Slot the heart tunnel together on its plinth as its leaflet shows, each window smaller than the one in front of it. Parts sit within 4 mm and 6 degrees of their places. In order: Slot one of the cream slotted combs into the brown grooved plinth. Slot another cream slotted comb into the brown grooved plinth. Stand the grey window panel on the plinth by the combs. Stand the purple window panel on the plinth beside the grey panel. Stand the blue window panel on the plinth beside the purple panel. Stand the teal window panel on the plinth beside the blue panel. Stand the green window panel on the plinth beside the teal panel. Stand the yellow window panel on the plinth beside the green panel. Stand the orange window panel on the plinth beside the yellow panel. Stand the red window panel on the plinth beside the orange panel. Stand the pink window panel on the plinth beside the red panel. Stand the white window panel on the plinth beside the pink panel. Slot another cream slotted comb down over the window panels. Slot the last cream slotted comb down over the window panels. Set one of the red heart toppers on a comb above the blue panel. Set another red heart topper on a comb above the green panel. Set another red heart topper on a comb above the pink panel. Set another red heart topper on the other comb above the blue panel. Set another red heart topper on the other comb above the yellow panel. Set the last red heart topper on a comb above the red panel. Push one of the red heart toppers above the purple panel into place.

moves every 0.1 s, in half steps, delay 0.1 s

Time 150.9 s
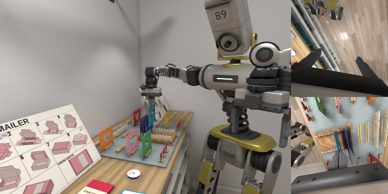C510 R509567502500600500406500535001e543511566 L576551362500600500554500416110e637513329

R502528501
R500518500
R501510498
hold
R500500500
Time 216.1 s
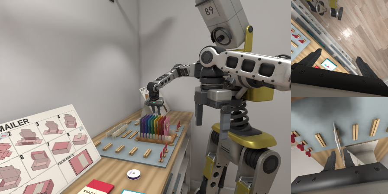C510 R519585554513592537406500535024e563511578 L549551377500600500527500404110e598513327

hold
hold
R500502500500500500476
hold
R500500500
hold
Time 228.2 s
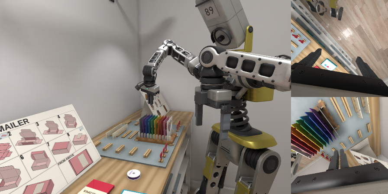C510 R506558525503595532428480566007e543471557 L549551377500600500527500404110e598513326

R476484571491520509500e552516546
R482490569492520507500
R486496564490518507500
R489504561487516505500
R493512554485514504500
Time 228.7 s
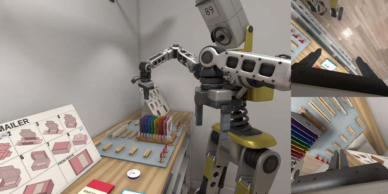C510 R501556543502598521443484580007e556479570 L549551377500600500527500404110e598513327

R495520544484510501500e531548532
R494528532482506501500e524558529
R492534523482504501500e518562524
R490538513483502499500e510564518
R488540501483498499500e499564511
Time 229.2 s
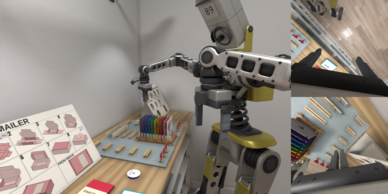C510 R499564551502600504448498585007e562495577 L549551377500600500527500404110e598513327

R484542491483492499500
R480540482485490500500e484558501
R478538472486488498500
R472534465487484499500e469552490
R469530462491482500500
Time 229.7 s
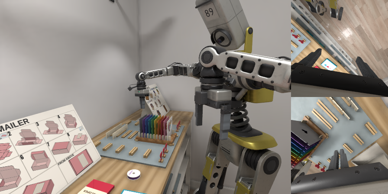C510 R493575545505599489439511578007e557511576 L549550377500600500527500404110e598513327

R467526456493480501500
R465520455493480501500e456518480
R463510456497478503500e452492480
R459504455498476504500
R456498451500474504500e446498469
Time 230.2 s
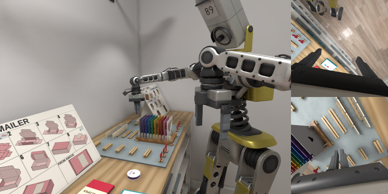C510 R484580533506599485425514564007e546519570 L550551377500600500527500404110e598513327

R459494459503478503500e453492472
R465494466505480504500
R468486470505480504500e463492474
R469484472505482504500
R471484478506484505500e471482478
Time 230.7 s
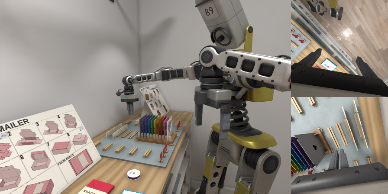C510 R474577524505599490413509549007e535517563 L549550377500600500527500404110e598513327

R473484483508486506500
R474480486508486506500
R479484488507488503500
R482486492505492503500
R484486492505494504500
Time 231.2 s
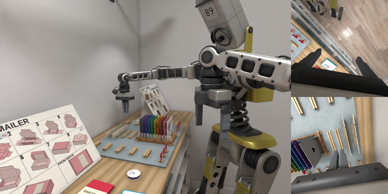C510 R468573520502600497408503539007e530514558 L549551377500600500527500404110e598513327

R487488494505494504500
R493492497504496502500
R496496498
hold
hold
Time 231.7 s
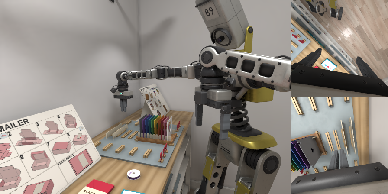C510 R465570519500600500407500536007e527514556 L549551377500600500527500404110e598513327

R497508501500498500517
R494520504
R489534504
R487542505
R482552505
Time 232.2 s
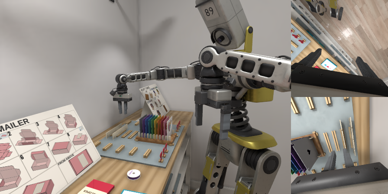C510 R464576520500600500406500535024e527515555 L549551377500600500527500404110e598513327

R481562507499500502500
R481566507
R483566508
R489558506
R494550504
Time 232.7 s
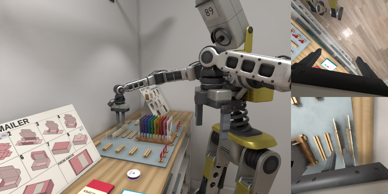C510 R459594522500600500406500535024e523523549 L549551377500600500527500404110e598513327

R499538502
R500526500
R498518499
R498510499
R500504500
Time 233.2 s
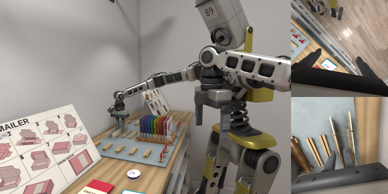C510 R458601522499600500406500535024e523526547 L549551377500600500527500404110e598513327

hold
hold
R501502498500500500486
R501504498
hold
hold
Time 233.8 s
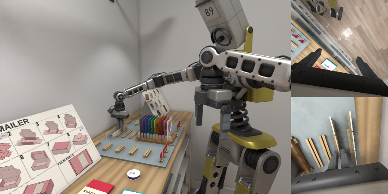C510 R458602522499600500406500535009e523526547 L549551377500600500527500404110e598513327

hold
hold
hold
R500500500500500500491
hold
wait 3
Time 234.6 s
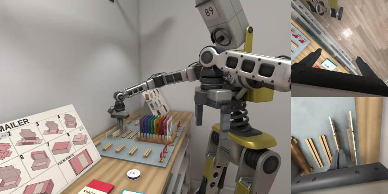C510 R458602522499600500406500535003e523526547 L549551377500600500527500404110e598513327

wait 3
R500496500
R499490502
R500480500
R500470500
R498456499
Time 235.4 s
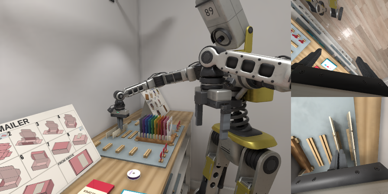C510 R458599522499600500406500535003e523524548 L549551377500600500527500404110e598513327

R501444498500498500500
R509434500500492500500
R518430499500484500500
R524434500501476498500
R530442503501470498500
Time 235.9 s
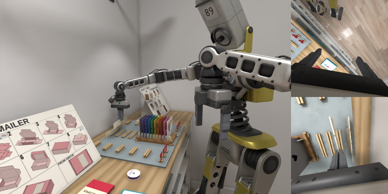C510 R461582521499600500404499526003e526517554 L549551377500600500527500404110e598513327

R532448502501466498500
R532454502500466500500
R533460500498468499500
R537466497499468497500
R537472495501466498500
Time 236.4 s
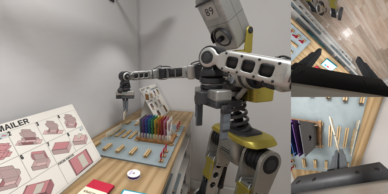C510 R470569522499600500400499495003e532513561 L549551377500600500527500404110e598513327

R537480497500466500500
R539488496500468500500
R545494494501468498500
R545498492501468498500
R546500490498468499500
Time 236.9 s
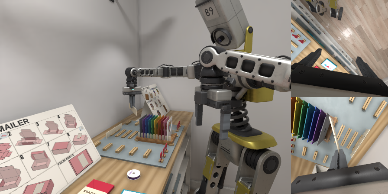C510 R481565520500600500407500464003e538512566 L549551377500600500527500404110e598513327

R546500490498466499500
R548498491501466498500
R548498491501468498500
R547500493500468500500
R545502492500468500500
